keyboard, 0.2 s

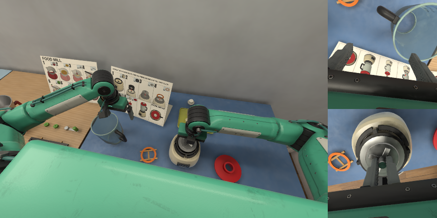R 116 580 225, 0 100 0, 97 0 -24, 15. L -212 520 332, 0 100 0, -98 0 20, 110. Base. Head 12 54. Camera 1568, 0 82 58, 100 0 0

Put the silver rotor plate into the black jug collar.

R> a2 f2 s1 x15
